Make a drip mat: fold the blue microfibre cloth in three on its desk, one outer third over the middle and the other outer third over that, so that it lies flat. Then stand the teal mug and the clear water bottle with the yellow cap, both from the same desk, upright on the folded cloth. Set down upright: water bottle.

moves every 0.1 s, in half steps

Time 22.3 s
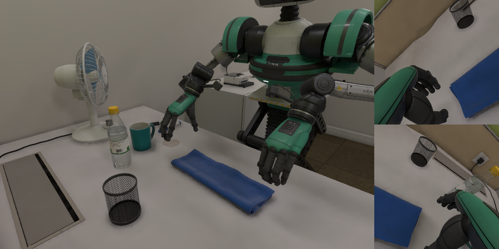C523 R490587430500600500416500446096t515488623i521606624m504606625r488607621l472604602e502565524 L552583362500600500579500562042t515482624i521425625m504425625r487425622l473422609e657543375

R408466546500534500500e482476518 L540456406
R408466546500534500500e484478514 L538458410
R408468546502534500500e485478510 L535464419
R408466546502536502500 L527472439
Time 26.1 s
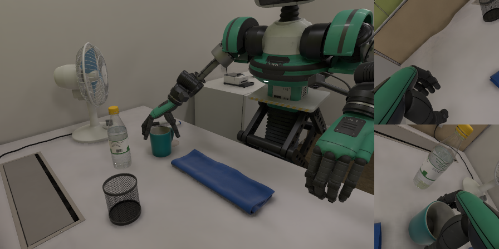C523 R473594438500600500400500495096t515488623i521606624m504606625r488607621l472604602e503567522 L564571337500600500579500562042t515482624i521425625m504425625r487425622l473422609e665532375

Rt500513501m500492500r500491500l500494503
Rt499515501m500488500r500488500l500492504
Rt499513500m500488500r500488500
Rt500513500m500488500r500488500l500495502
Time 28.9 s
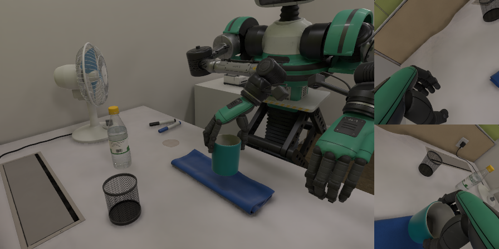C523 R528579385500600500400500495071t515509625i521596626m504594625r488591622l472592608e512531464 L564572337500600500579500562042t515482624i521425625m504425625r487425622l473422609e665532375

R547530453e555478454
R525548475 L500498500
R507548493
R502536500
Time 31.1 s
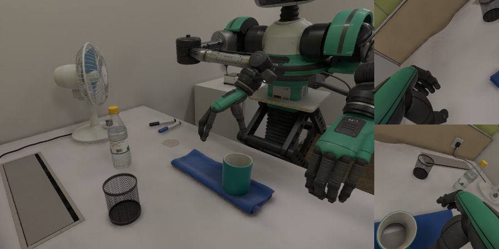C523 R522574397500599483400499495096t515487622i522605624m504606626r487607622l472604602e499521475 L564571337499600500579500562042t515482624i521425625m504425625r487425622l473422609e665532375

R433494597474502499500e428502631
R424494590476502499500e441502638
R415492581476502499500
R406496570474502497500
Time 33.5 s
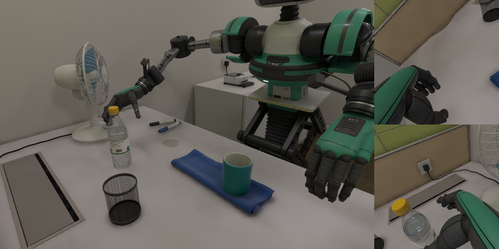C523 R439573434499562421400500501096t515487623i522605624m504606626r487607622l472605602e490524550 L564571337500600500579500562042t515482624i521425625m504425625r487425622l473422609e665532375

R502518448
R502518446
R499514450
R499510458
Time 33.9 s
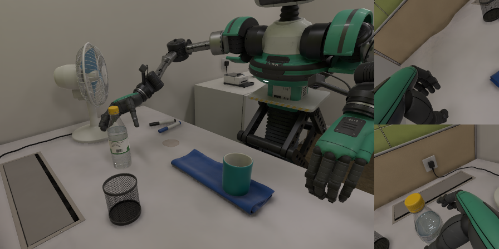C523 R439576424499562421400500501096t515487623i522605624m504606626r487607622l472605602e487528540 L564572337500600500579500562042t515482624i521425625m504425625r487425622l473422609e665532375

R499506470
R502502484
R500500496
hold
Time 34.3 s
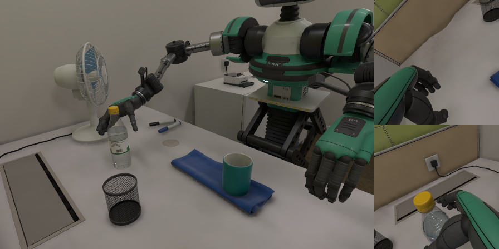C523 R439577420499562421400500501096t515487623i522605624m504606626r487607622l472605602e486529537 L564571337500600500579500562042t515482624i521425625m504425625r487425622l473422609e665532375

R500500500498500500500
hold
hold
Rt500503501i499497501m500497500r500497500l500498501
Rt500508502i499492501m500492500r500491500l500494503
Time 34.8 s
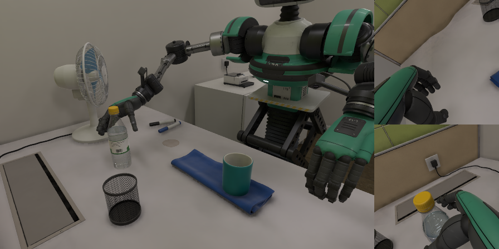C523 R439577419499561421400500501096t515488623i521605625m504606626r488606622l472604603e486529537 L564572337500600500579500562042t515482624i521425625m504425625r487425622l473422609e665532375

Rt500511502i500488501m500489500r500489500l500492504
Rt500512501i500489500m500489500r500489500
Rt500510500i500490500m500489500r500489500l500495502
Rt500508499i500490499m500489499r500489500l501493503
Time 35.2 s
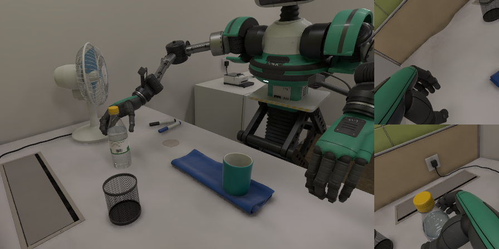C523 R439577419499561421400500501073t515503625i521589626m504591626r488591622l472595607e486529537 L564571337500600500579500562042t515482624i521425625m504425625r487425622l473422609e665532375

Rt500508500i500490500m500488500r500489500l501488503
Rt500510500i500489500m500488500r500488500l500485502
Rt500510500i500488500m500502500r500488500l500488500
Rt500505499i500498499m500498499r500496500l500495499
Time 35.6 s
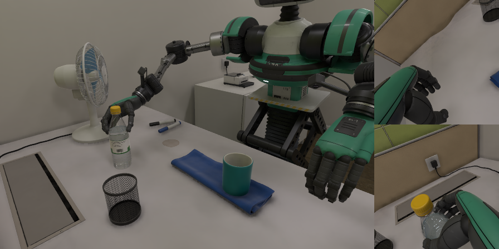C523 R439577419499561421400500501055t515509625i521578626m504582626r487578622l473579610e486529537 L564571337500600500579500562042t515482624i521425625m504425625r487425622l473422609e665532375

Rt501523496i500491498m500493498r500497499
Rt503540490i499482496m500488497r500494499
Rt503543488i499478495m500488497
Rt503544486i499474494m500484497r501493499
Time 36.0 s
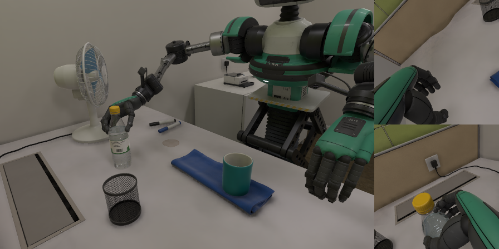C523 R439577419499561421400500501050t516514624i521578625m504581625r487578622l473577609e486529537 L564571337500600500579500562042t515482624i521425625m504425625r487425622l473422609e665532375

R502496500t502544486i499473494m501482497r501492499l500495500
R502480500t502543486
R502460500
R510436499500498502500e499472510
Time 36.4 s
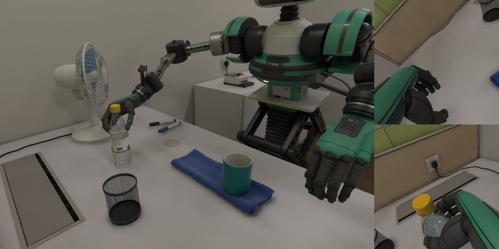C523 R439574419499561421400500501049t516513624i521575625m504579625r487577622l473573609e486528537 L564572337500600500579500562042t515482624i521425625m504425625r487425622l473422609e665532375

R526430499500496502500t503545485i499476493e499468512
R557444494500490500500
R586468487500484500500
R602486485500480500500
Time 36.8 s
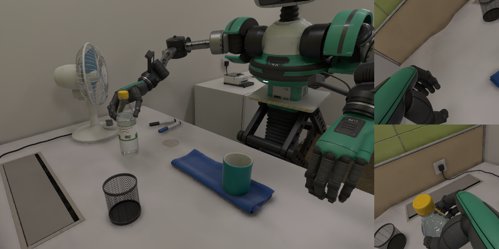C523 R450564418504562421400500495049t515513625i521575625m504579626r487577622l473573609e487524540 L564572337500600500579500562042t515482624i521425625m504425625r487425622l473422609e665533375

R606494483500480500500
R608496484500478500500
R608496484500478500500e500500498
R608498484500478500500e499500494
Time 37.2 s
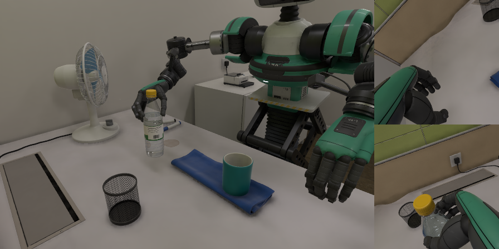C523 R472563415515562423402500481049t516513625i521575625m504579626r487577622l473573609e487524541 L564571337500600500579500562042t515482624i521425625m504425625r487425622l473422609e665533375

R608496484500480500500e497504488
R608498484500480500500e496508481
R604498483500480500500e494506477
R596512486500480498500e495510475
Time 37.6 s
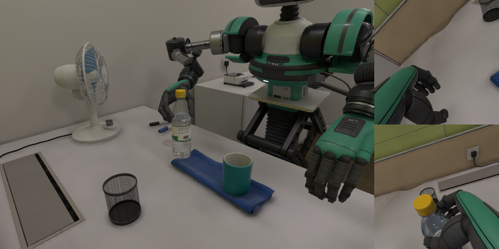C523 R495563411525562426406499467049t516513625i521575625m504579626r487577622l473573609e486526537 L564572337500600500579500562042t515482624i521425625m504425625r487425622l473422609e665532375

R582526489500482498500e497516474
R551538493e498522482
R523536496498496500500e501520490
R506524501t502545485r501493498
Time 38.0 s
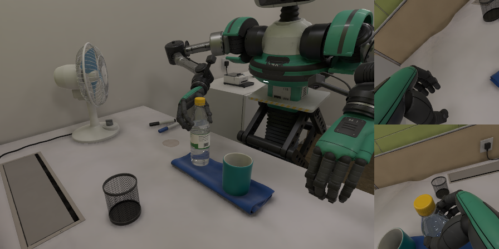C523 R507570410532562428408500460049t516513625i521575625m504579626r487577622l473573609e486530533 L564572337500600500579500562042t515482624i521425625m504425625r487425622l473422609e665533375

hold
R500498502
hold
hold
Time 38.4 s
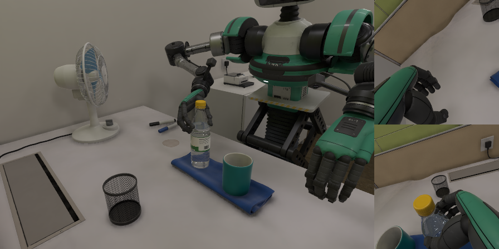C523 R507571410532561428409500459049t515513624i521575625m504579626r487577621l473573609e486530533 L564571337500600500579500562042t515482624i521425625m504425625r487425622l473422609e665533375

R500502502
R500506502
R500510502
R500508500
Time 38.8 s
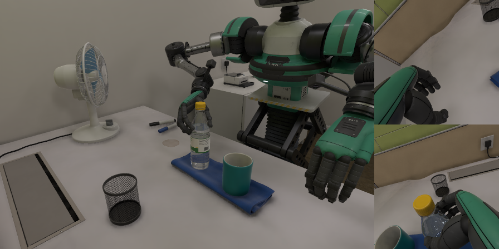C523 R507573410532561428409500459049t515513624i521575625m504579626r487577621l473573609e486531534 L564572337500600500579500562042t515482624i521425625m504425625r487425622l473422609e665533375

R502510500
R502510500
R500510502
R500512502
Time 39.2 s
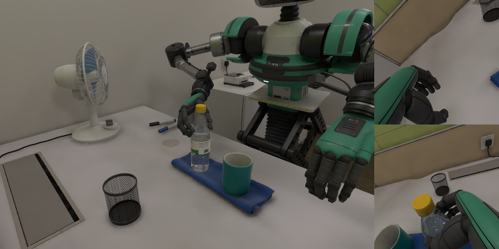C523 R507575410532561428409499459049t515513625i521575625m504579626r487576621l473573609e486532533 L564571337500600500579500562042t515482624i521425625m504425625r487425622l473422609e665532375

R500496500
R500494500
hold
hold
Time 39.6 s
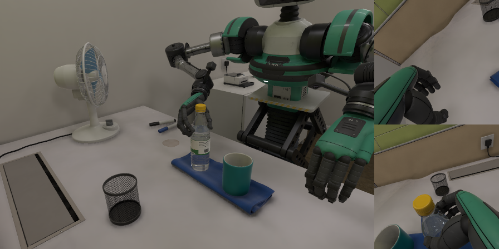C523 R507575410532561428409500459049t515513625i521575625m504579626r487576621l473573609e486532533 L564572337500600500579500562042t515482624i521425625m504425625r487425622l473422609e665533375

hold
hold
R500500500t501531493i499484497m500489498r501496500
Rt500507500i500496500m500497500r500499500
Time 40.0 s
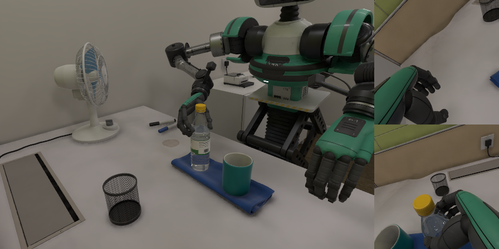C523 R507574410532561428409500459049t516513625i521575625m504579626r487577621l473573609e486532533 L564571337500600500579500562042t515482624i521425625m504425625r487425622l473422609e665533375

Rt500499500i500501500m500501500r500501500l500501500
Rt500499500i500501500m500501500r500501500l500502500
Rt500500499i500502500m500502500r500502500l500503500
Rt500500499i500502500m500502500r500503500l500503500
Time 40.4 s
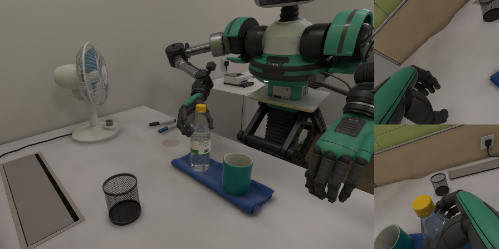C523 R507575410532561428409500459055t516509624i522578626m504582626r487578622l473575609e486532533 L564571337500600500579500562042t515482624i521425625m504425625r487425622l473422609e665533375

Rt500495499i499506499m500506499r500507500l500509500
Rt500491500i499513499m500512499r500512500l501513500
Rt500489500i499516499m500515499r500515500l500517498
Rt500488500i500515500m500515500r501514500l500516496
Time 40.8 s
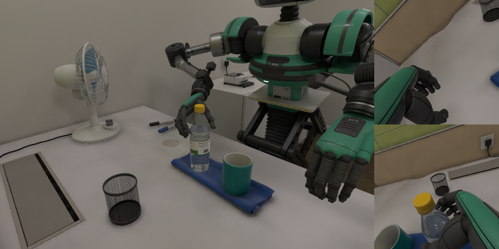C523 R507575410532561428409500459077t516501624i521591625m504594625r487591622l473590609e486532533 L564571337500600500579500562042t515482624i521425625m504425625r487425622l473422609e665533375

Rt500489499i500510500m500513500r501514500l499513495
Rt500493500i500505501m500507500r500508500
Ri500503500m500501500
Ri500502500
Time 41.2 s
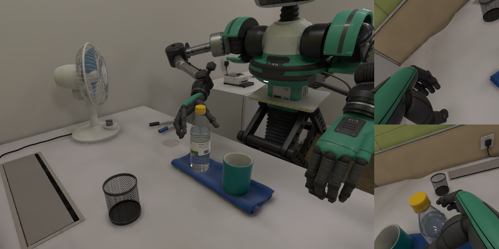C523 R507575410532561428409500459096t515490624i521603625m504605625r487604622l472602603e486532533 L564571337500600500579500562042t515482624i521425625m504425625r487425622l473422609e665533375

hold
R500500502
R500498504
R500498504
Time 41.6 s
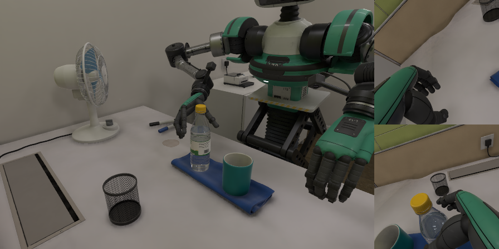C523 R507575410532561428409500459096t515490624i521603625m504604625r487604622l472603603e486532534 L564572337500600500579500562042t515482624i521425625m504425625r487425622l473422609e665533375

R497496506
R497496508
R497494510
R497494512
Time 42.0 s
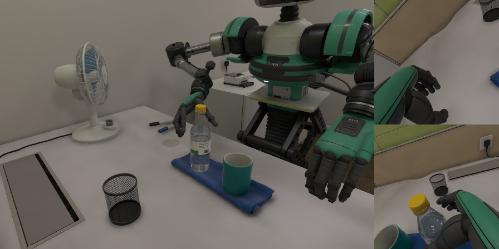C523 R506574411532561428409500460096t515490624i521603625m504604625r487604622l472603603e486531535 L564571337500600500579500562042t515482624i521425625m504425625r487425622l473422609e665533375

R492492517
R484484535
R478474552
R471468565
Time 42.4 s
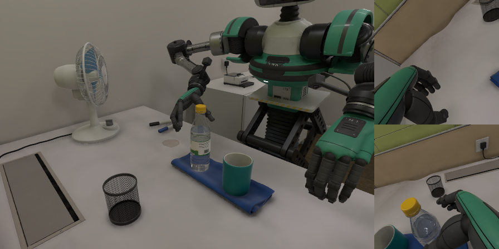C523 R503571418532561428409500460096t515490624i521603625m504604625r487604622l472603603e488528544 L564572337499600500579500562042t515482624i521425625m504425625r487425622l473422609e665533375

R466462569
R462456570
R460456568
R463460560
